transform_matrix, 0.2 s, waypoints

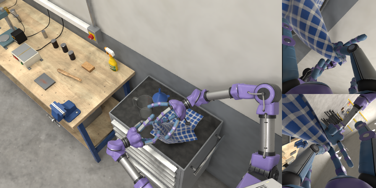R 642 -241 279, 47 83 -29, 13 26 96, 0, tips 0 -10 179, 116 0 177, 2 8 181, -115 0 177. L 645 -211 238, -41 -91 -5, 91 -41 1, 49, tips 0 34 179, 144 0 159, 0 -34 179, -146 0 157. Camera 166 390 1640, 40 -43 -81, -80 -60 -7
right matrix: -0.873 0.132 0.470 0.642 0.488 0.260 0.833 -0.241 -0.012 0.957 -0.291 0.279; gripper: 0.000; thumb: 0.000 -0.010 0.179; index: 0.116 0.000 0.177; middle: 0.002 0.008 0.181; ring: -0.115 0.000 0.177
left matrix: 0.027 0.913 -0.408 0.645 0.046 -0.409 -0.912 -0.211 -0.999 0.006 -0.053 0.238; gripper: 0.049; thumb: 0.000 0.034 0.179; index: 0.144 0.000 0.159; middle: 0.000 -0.034 0.179; ring: -0.146 0.000 0.157

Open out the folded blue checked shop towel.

right matrix: -0.873 0.132 0.470 0.642 0.488 0.259 0.833 -0.241 -0.012 0.957 -0.291 0.279; thumb: 0.000 0.003 0.171; middle: 0.000 -0.014 0.167
left matrix: 0.026 0.913 -0.407 0.643 0.050 -0.408 -0.912 -0.215 -0.998 0.003 -0.057 0.238; index: 0.146 0.000 0.157; middle: 0.000 -0.035 0.179
